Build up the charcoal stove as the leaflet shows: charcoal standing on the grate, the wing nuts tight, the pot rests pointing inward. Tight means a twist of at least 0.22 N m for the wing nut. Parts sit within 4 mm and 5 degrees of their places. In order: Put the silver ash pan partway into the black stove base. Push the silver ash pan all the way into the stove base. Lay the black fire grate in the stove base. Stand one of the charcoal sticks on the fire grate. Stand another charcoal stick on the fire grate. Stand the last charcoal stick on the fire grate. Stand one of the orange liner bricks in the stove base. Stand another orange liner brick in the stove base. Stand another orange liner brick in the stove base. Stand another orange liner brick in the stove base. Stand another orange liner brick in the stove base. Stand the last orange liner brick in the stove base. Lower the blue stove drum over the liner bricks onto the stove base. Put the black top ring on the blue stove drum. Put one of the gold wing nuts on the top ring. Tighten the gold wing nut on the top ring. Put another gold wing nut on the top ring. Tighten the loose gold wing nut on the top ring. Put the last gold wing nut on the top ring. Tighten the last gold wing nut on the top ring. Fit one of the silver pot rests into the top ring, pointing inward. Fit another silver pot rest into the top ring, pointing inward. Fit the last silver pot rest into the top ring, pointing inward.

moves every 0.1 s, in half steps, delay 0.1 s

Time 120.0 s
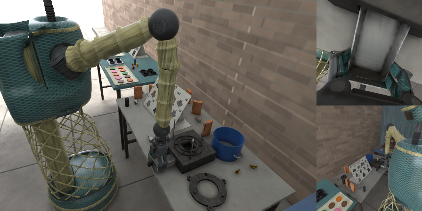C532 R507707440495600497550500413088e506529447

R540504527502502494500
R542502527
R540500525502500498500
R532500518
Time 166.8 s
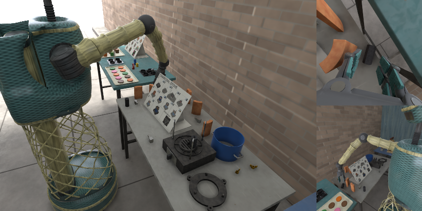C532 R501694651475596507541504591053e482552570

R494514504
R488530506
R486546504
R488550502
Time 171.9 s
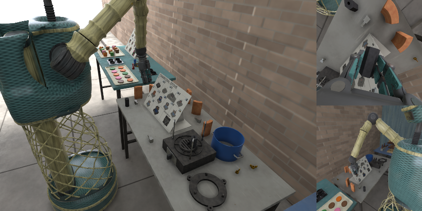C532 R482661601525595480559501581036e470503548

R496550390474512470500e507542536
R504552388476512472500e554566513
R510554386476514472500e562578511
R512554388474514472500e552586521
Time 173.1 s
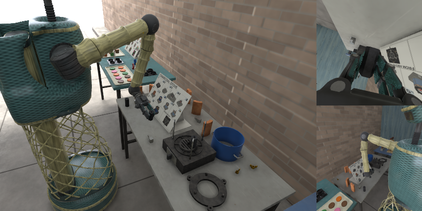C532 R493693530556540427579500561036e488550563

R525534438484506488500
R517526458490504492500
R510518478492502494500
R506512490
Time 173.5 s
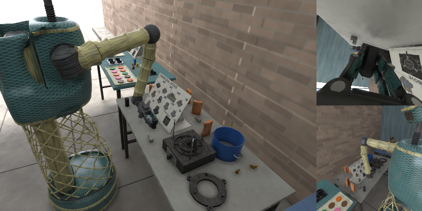C532 R498699518555528421582500557036e490564565

hold
R500502498
hold
hold
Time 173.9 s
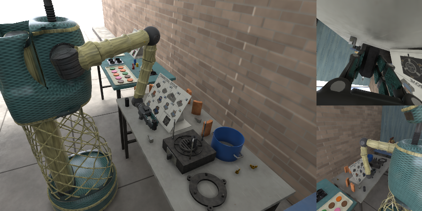C532 R498700517555526421582500557036e490567566

R500512498498498500500e520520480
R500524496498496502500e534536464
R500526496e522536476
R500520500e508524492
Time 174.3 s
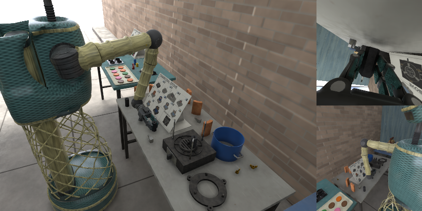C532 R499704516556526422581501559036e494571562

R496514502
R498508500
R500506498
R500502498
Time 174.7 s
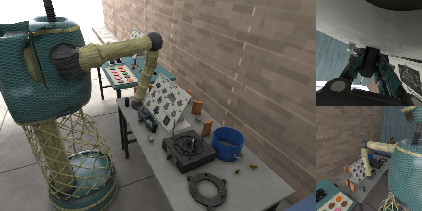C532 R498707516557526422581501559036e495575561

hold
hold
R500500500500500500515
hold
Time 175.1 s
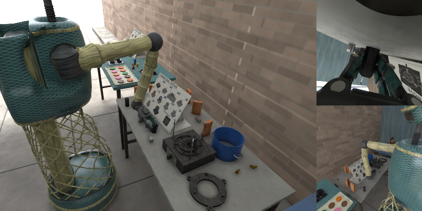C532 R498707516557526422581501559037e495575561

hold
hold
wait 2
R486490520
R473480536
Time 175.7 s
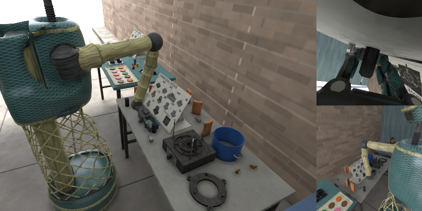C532 R498707516557526422581501559051e495575561

R480466528e488474510
R494454508e498456496
R502434498502498502500e500428486
R502418498508496506503e500398474
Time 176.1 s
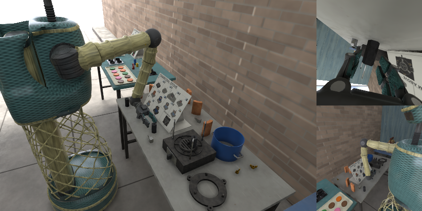C532 R495700521557526422581501559051e492568563

R502432494526486520500e513372440
R506456490543476537500e529364394
R504478488547474545500e540378363
R504490488545474547500e528390364
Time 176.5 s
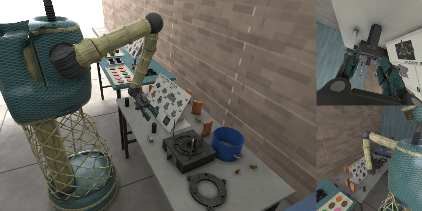C532 R495686520559548435574501567054e495543550

R502494492541474547500
R500490494537474549500
R502490490535474550500
R502492488535474552500
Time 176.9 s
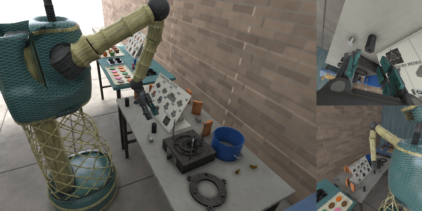C532 R496684519545582466559501581054e501522518

R500494488531476552500
R500496492525478548500
R500500496519482538500
R502504498514490526500
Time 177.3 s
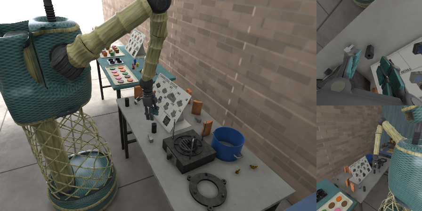C532 R496683516511599494541501591054e498508493

R502508498508494516500
R504506498504496508500
R502504498
R500502502
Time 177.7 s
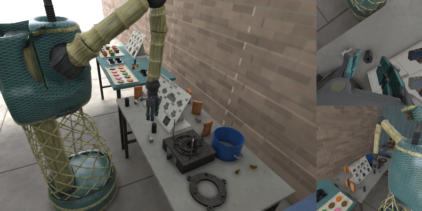C532 R496684516501600500537500593054e496507501

hold
hold
hold
hold
R498514500
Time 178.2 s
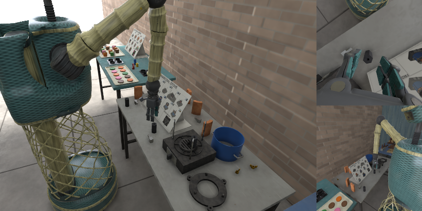C532 R496684516500600500537500593054e496507502

R498530500500502502500
R500546498
R500554500
R498550500
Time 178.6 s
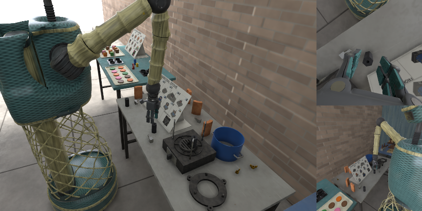C532 R496692516499600500537501593054e504517494

R500542500
R500530502
R500520500
R500510500
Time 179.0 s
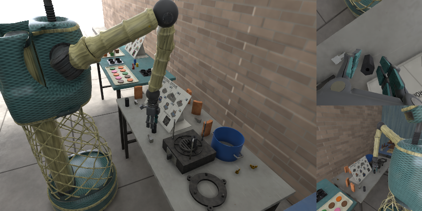C532 R496700516499600500537501593054e509526489

hold
hold
R500498500500502500465
R500498502
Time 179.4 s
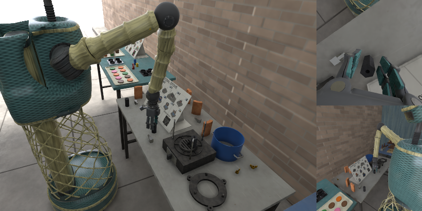C532 R496701516500600500537500593054e510527488

hold
hold
hold
hold
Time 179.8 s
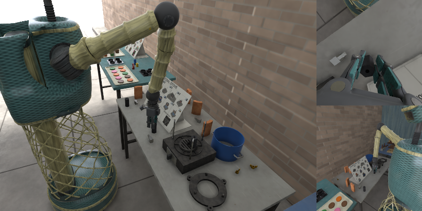C532 R496701516500600500538500592031e510527488

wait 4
R498500500
hold
hold
hold
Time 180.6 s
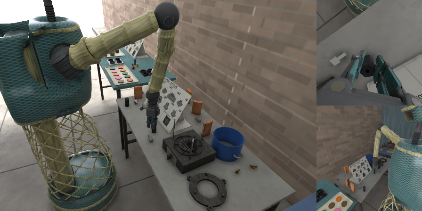C532 R496701516500600500538500592031e510527488

R504482500
R510462498
R522456496
R530462492498502500500e463448561
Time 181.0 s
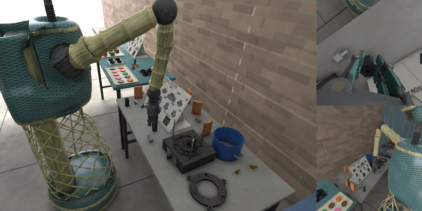C532 R498696515499600500538500592031e507522491

R534466490e457454583
R538466491500502500500e444458623
R544464489500502498500e438470641
R544464485498504498500e446480611
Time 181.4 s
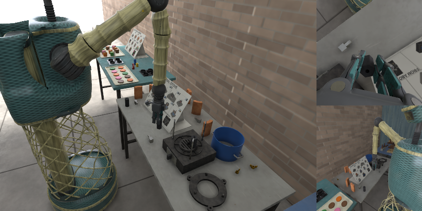C532 R507687513500600500540500592031e494510517

R548464483e457488581
R552462479500504500500e461492567
R564450467500506500500e459496569
R577434455498506500500
